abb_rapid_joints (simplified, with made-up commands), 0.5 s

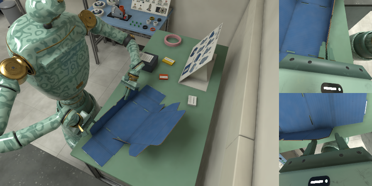R joints 63 63 -75 131 90 -78 -84, 385 -188 834, 11 33 -94, -13 -93 -34, 60. L joints 49 40 -53 109 104 -82 -27, 441 75 839, -3 -65 -76, -98 15 -9, 3. Torso joints 275. Base. Camera 859 -461 1726, -32 54 -78, 87 50 -1
T_ROB_R: MoveAbsJ [63.1,63.1,-75.2,130.6,89.6,-78.0,-83.6], v10, fine, tool0;
T_ROB_R: g_MoveTo 60.1;
T_ROB_L: MoveAbsJ [48.8,39.8,-52.8,108.7,104.2,-81.9,-26.9], v10, fine, tool0;
T_ROB_L: g_MoveTo 2.6;
Set_torso [274.9];
Set_base [0.0,0.0,0.0];

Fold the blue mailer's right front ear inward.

T_ROB_R: MoveAbsJ [63.6,62.2,-75.1,129.4,90.0,-78.4,-83.2], v10, fine, tool0;
T_ROB_R: g_MoveTo 17.9;
T_ROB_L: MoveAbsJ [48.7,39.8,-52.7,108.6,104.3,-81.8,-27.1], v10, fine, tool0;
T_ROB_L: g_MoveTo 0.0;
Set_base [0.1,0.0,0.0];
